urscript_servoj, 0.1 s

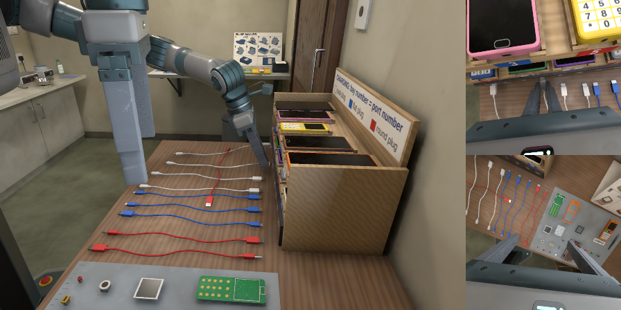R joints -37 124 32 126 -73 67 -127, 465 -355 253, 0 0 -100, 0 -100 0, 128. L joints 68 12 -83 77 50 -73 53, 742 -22 34, 38 -10 -92, -25 -97 0, 15. Torso joints 756. Camera 524 -717 416, 16 88 -45, 98 -18 0
servoj([-0.6513, 2.1645, 0.5663, 2.2052, -1.2809, 1.1665, -2.2188]) # right
rq_move(0) # right
servoj([1.1928, 0.2013, -1.4404, 1.3431, 0.8764, -1.2817, 0.9227]) # left
rq_move(225) # left
set_torso([0.756])

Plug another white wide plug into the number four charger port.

servoj([-0.6532, 2.1651, 0.5665, 2.2028, -1.2804, 1.1660, -2.2206]) # right
servoj([1.1920, 0.1967, -1.4398, 1.3293, 0.8687, -1.2683, 0.9175]) # left
rq_move(255) # left
